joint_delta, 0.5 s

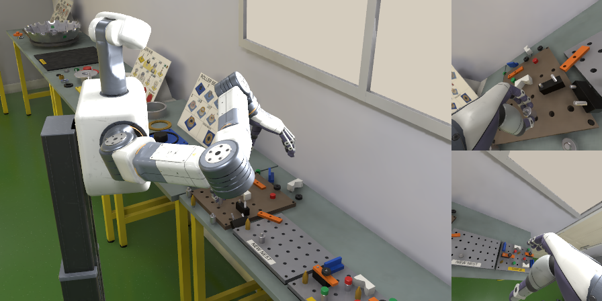R joints 108 50 -81 128 -103 93 -103, 460 -150 454, 0 0 -100, 100 0 0, 96, tips 15 -12 123, 21 106 124, 4 106 125, -13 107 122, -28 104 102. L joints -11 41 -28 124 -9 -83 78, 385 287 49, 2 2 -100, -82 -57 -3, 14, tips 15 -32 124, 24 -62 125, 6 -61 125, -10 -42 56, -22 -42 51. Torso joints 888. Base. Camera 133 -1459 1126, 14 88 -44, 99 -16 -1

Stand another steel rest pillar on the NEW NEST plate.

R501500500501500501501500 L672402424445529456370486t501492498i499503499m500504498r500499500l501500500 B500500500
